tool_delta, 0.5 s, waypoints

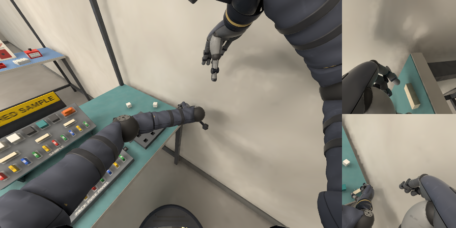R 124 156 363, 0 100 0, 0 0 100, 96, tips 15 -12 123, 21 106 124, 4 106 125, -13 107 122, -28 104 102. L 48 522 517, -63 72 28, -40 0 -92, 37, tips 15 -11 125, 15 -82 125, 6 -44 74, -10 -40 66, -22 -39 59. Base. Head 0 45. Camera 554, 0 71 71, 100 0 0

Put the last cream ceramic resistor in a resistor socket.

R500500500t500500500 L514498514500500500501t500500500i500500500m500500499r500500500l501500500 B500500500
